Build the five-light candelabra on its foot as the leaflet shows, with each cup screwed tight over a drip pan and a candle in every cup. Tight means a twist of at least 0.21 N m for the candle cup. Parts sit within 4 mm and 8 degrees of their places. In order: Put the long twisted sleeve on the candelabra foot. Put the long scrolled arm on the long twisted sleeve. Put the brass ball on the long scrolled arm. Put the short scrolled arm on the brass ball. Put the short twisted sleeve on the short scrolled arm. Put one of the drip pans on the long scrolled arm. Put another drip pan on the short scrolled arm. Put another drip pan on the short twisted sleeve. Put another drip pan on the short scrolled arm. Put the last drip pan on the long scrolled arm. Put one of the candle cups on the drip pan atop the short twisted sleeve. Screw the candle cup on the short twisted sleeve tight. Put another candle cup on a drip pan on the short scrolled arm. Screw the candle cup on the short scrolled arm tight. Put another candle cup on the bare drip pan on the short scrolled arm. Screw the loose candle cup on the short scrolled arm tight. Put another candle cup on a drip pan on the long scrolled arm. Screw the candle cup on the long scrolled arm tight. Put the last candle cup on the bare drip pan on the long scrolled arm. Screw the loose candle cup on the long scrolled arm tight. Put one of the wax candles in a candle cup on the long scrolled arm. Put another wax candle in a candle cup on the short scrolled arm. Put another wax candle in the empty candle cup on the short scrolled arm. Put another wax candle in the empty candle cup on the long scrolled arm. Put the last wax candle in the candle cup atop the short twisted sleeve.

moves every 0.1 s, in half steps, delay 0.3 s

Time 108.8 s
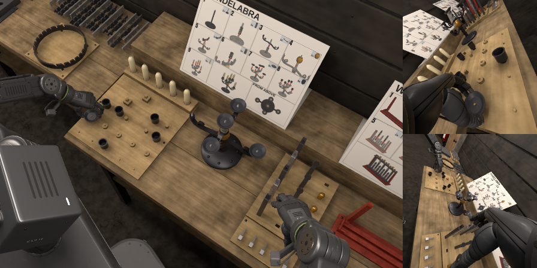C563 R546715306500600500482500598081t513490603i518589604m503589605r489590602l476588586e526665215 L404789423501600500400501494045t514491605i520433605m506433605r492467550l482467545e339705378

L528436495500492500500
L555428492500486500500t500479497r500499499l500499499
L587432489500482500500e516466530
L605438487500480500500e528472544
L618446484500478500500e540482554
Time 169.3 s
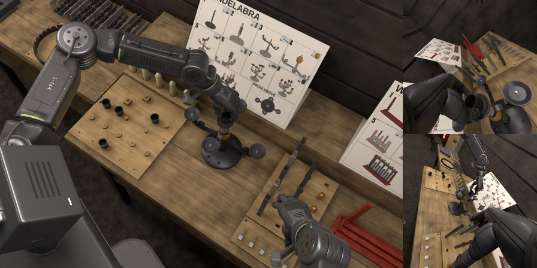C563 R547715306500600500482499598081t513490603i518589604m503589605r489590602l476588586e526664215 L519740391501600500408501538013t512478604i512442605m505462553r491464547l482465542e425683408

L496498499500518500500
L497498500501518499500
hold
Lt498472488
hold
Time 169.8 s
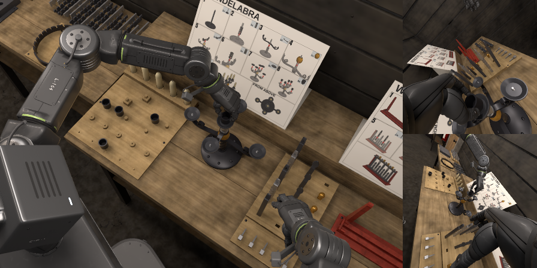C563 R547715306500600500482500598081t513490603i518589604m503589605r489590602l476588586e526664215 L519740391501600500413501549013t512478604i512442605m505462553r491464547l482465542e426685407

hold
L497498500500508500500e508498497
L497498500500516500500
L497498497500520500500
L496498496500520500500
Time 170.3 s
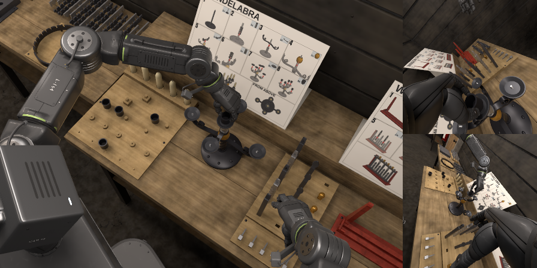C563 R547715306500600500482500598081t513490603i518589604m503589605r489590602l476588586e526665215 L519740392501600500415501553013t511477604i512442605m505462553r491464547l482465542e426686407

L496498496500516500500t503473489
hold
Lt511477491i505529486
Lt513480492i504524489
Lt510490497i503515493
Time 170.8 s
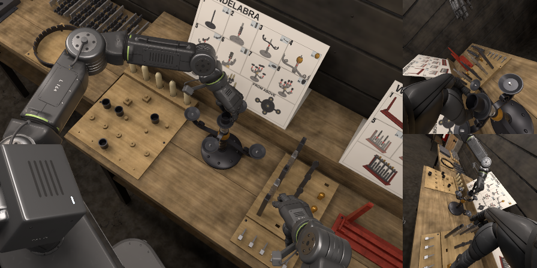C563 R547716306499600500482500598081t513490603i518589604m503589605r489590602l476588586e526665214 L520740392501600500422501563003t502470601i513447604m505462553r491464547l482465542e428687407

Lt506498501i501509497
Lt506503504i501504500r500499499
L493500502t506508505i500501501
L494502500t506509505i500500501
L497502500t506510505i499499501r500500501l500500501
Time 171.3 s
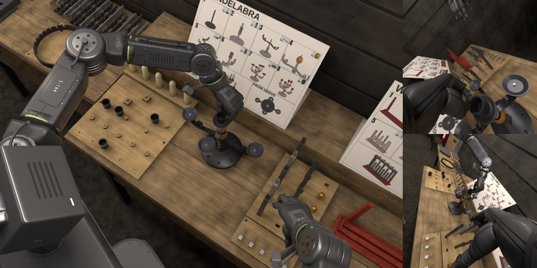C563 R547716306499600500482499598081t513490603i518589604m503589605r489590602l476588586e526665214 L520739391501600500422501563000t507456598i514457602m505462553r491464547l482465542e428687407

L497502500t506510505i499499501m500501502r500501502l500501502
L499502501i500499501m500501503r500501503
L499502501i500499501m500501504r500501503l501501503
L499502501t507510504m500500504r500501503
L500502500m500500503l501501503
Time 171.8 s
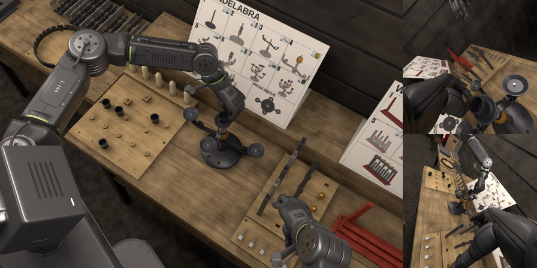C563 R547716306499600500482499598081t513490603i518589604m503589605r489590602l476588586e526665214 L521739391501600500423501563000t506458600i514454605m505463555r492465549l482466544e430687406

L501500501t507515504i499494500m500500503r500501502
L501498501t507515504r500501502
L500498503t506513505i499497501m500500502r500500502l500500501
L499498504500498500500t507517505i499497501m500500502r500500502l500500501
L493498499500500500500t507518504l500500501
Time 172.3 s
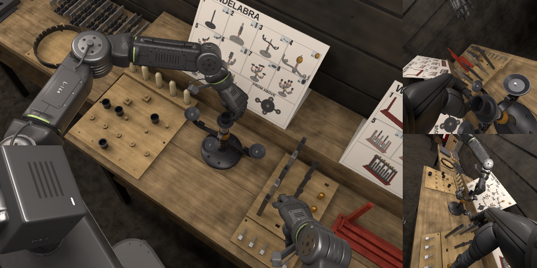C563 R547715306499600500482499598081t513490603i518589604m503589605r489590602l476588586e526665214 L524739392501600500423501563000t508463601i513449605m505463560r492466553l482467548e432688405

Lt508519504m500500502r500500502l500500501
Lt508520503l500500501
Lt509520503
Lt509519503l500500501
Lt510518502
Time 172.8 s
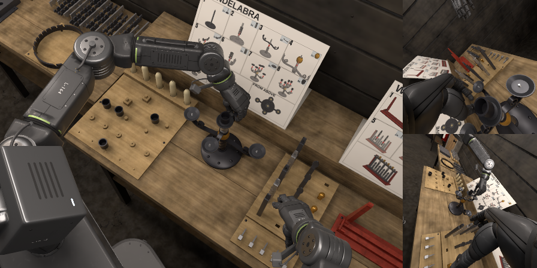C563 R547716306499600500482499598081t513490603i518589604m503589605r489590602l476588586e526665214 L524739391501600500423501564002t510469603i513447606m505463562r492466555l482467549e433687405

hold
Lt511515502
Lt512511502
Lt513509501
Lt514507501
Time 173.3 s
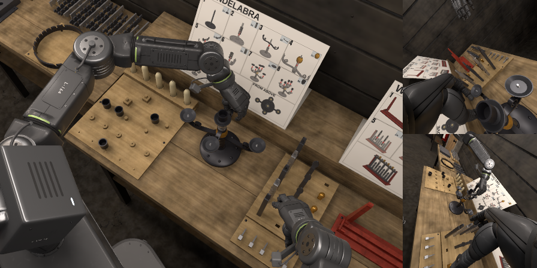C563 R547716306499600500482500598081t513490603i518589604m503589605r489590602l476588586e526665214 L524738392501600500423501564012t509480604i513447606m505463562r492466556l482467550e433687405

Lt507497501i500503500
L493504499t504492499i501507498
L497504497t505481495i503518494m500500498r500500498l500500498
L500500494t509474490i505524489m500500497
L504498493t508479492i503515492r500500497l501500498
L507496495t504507503i498488504m499500500r500501500l501500500
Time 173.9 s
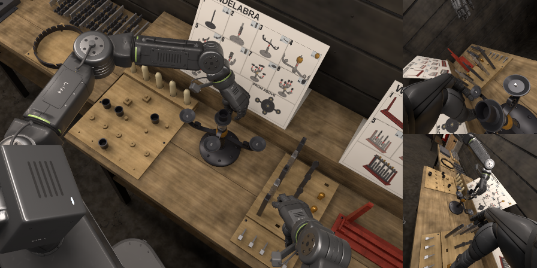C563 R547715306500600500482500598081t513490603i518589604m503589605r489590602l476588586e526665214 L524739392501600500423500564000t507473604i514456604m505463562r492466555l482467550e433688405

L508496499t505507503m500500503r500500502l500500501
L509494502m500500502r500500502
L507488501t501502501m500500501l500500501
L504480501i500499500l500500501
L501474499
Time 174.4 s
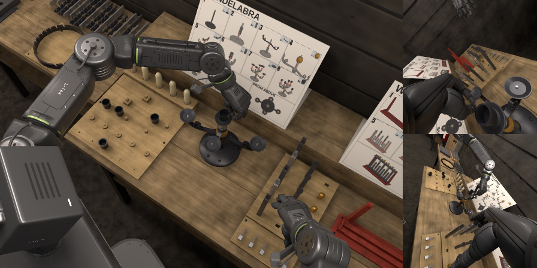C563 R547715306499600500482500598081t513490603i518589604m503589605r489590602l476588586e526665215 L526738392501600500423501563001t513471604i513451605m505463562r492466555l482467549e435688404

L499468499
L499464499t500504500i499496500
L499468499t500510500i499490500
L499474499t500510500i499490500
L497484500
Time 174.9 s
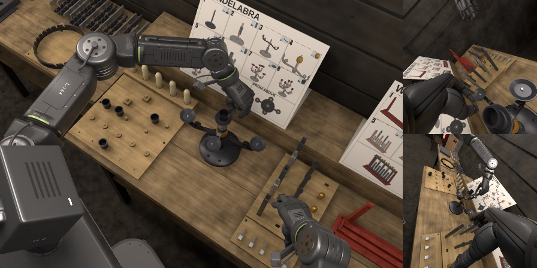C563 R547715306500600500482500598081t513490603i518589604m503589605r489590602l476588586e526665214 L527733392501600500423501563003t512472605i513449605m505463562r492466555l482467550e436686403

hold
hold
hold
hold
hold
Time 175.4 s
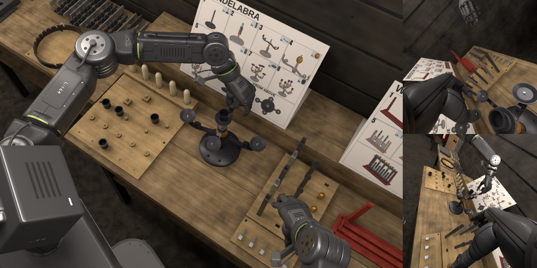C563 R547715306500600500482500598081t513490603i518589604m503589605r489590602l476588586e526665215 L527730392501600500423501563018t512482604i512439605m505463562r492466555l482467550e436684403

Lt500505501i501494501m500500505
Lt500514501i503485501m499495521
Lt500522500i505477500m498475538
Lt500523498i505481499m499454535
Li505488498m499458519
Li503495498m503471504
Lm502487500
